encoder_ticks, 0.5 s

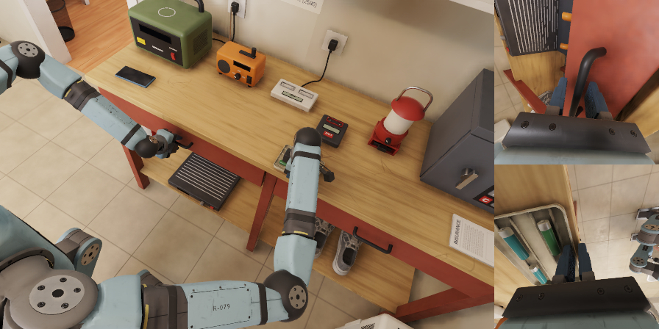R joints 55 48 -47 79 64 -100 -70, 677 -471 161, 0 0 -100, -100 0 0, 10. L joints 84 7 -122 88 27 -66 24, 649 -8 44, 77 0 -64, 64 0 77, 32. Torso joints 254. Camera 115 -524 948, 54 21 -82, 48 -87 9
2673,2592,1518,2941,2777,913,1246,10,3002,2131,655,3051,2356,1301,2319,32,254

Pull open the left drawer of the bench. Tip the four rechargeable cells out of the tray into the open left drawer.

2672,2591,1517,2939,2776,914,1245,0,3000,2131,654,3047,2355,1305,2318,0,254
